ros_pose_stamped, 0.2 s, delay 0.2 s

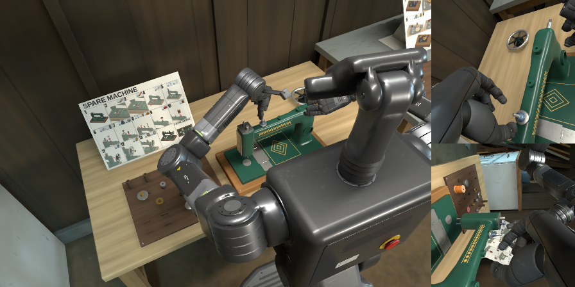R 400 -213 281, 66 32 -68, -27 94 19, 10, tips 15 29 124, 15 64 125, 6 43 75, -10 40 66, -22 39 59. L 470 -73 278, 0 1 -100, -71 71 1, 18, tips 15 -23 125, 15 -70 126, 6 -43 74, -10 -41 66, -21 -39 60. Base. Camera -245 318 1036, 64 -18 -75, -36 -93 -8
right_pose: {position: {x: 0.3998, y: -0.2133, z: 0.2806}, orientation: {x: -0.091, y: 0.912, z: 0.139, w: 0.375}}
right_gripper: {position: 0.0097}
right_thumb: {thumb_x: 0.0148, thumb_y: 0.0292, thumb_z: 0.1244}
right_index: {index_x: 0.0153, index_y: 0.0645, index_z: 0.1253}
right_middle: {middle_x: 0.0063, middle_y: 0.0434, middle_z: 0.0746}
right_ring: {ring_x: -0.0098, ring_y: 0.0399, ring_z: 0.0658}
right_little: {little_x: -0.0217, little_y: 0.0393, little_z: 0.0593}
left_pose: {position: {x: 0.4695, y: -0.0727, z: 0.2776}, orientation: {x: -0.383, y: 0.924, z: 0.004, w: 0.002}}
left_gripper: {position: 0.0182}
left_thumb: {thumb_x: 0.0147, thumb_y: -0.0234, thumb_z: 0.1246}
left_index: {index_x: 0.0150, index_y: -0.0702, index_z: 0.1260}
left_middle: {middle_x: 0.0060, middle_y: -0.0431, middle_z: 0.0742}
left_ring: {ring_x: -0.0099, ring_y: -0.0406, ring_z: 0.0656}
left_little: {little_x: -0.0210, little_y: -0.0392, little_z: 0.0596}
base: {forward: 0.0000, left: 0.0000, turn_left: 0.000}

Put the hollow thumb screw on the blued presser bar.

right_pose: {position: {x: 0.4000, y: -0.2137, z: 0.2803}, orientation: {x: -0.091, y: 0.912, z: 0.138, w: 0.375}}
right_gripper: {position: 0.0100}
right_thumb: {thumb_x: 0.0147, thumb_y: 0.0296, thumb_z: 0.1244}
right_index: {index_x: 0.0148, index_y: 0.0652, index_z: 0.1259}
right_middle: {middle_x: 0.0062, middle_y: 0.0433, middle_z: 0.0746}
right_ring: {ring_x: -0.0098, ring_y: 0.0402, ring_z: 0.0651}
right_little: {little_x: -0.0216, little_y: 0.0393, little_z: 0.0594}
left_pose: {position: {x: 0.4691, y: -0.0446, z: 0.2875}, orientation: {x: -0.367, y: 0.930, z: 0.005, w: 0.002}}
left_gripper: {position: 0.0178}
left_thumb: {thumb_x: 0.0148, thumb_y: -0.0231, thumb_z: 0.1245}
left_index: {index_x: 0.0149, index_y: -0.0698, index_z: 0.1259}
left_middle: {middle_x: 0.0059, middle_y: -0.0436, middle_z: 0.0738}
left_ring: {ring_x: -0.0099, ring_y: -0.0406, ring_z: 0.0657}
left_little: {little_x: -0.0216, little_y: -0.0392, little_z: 0.0596}
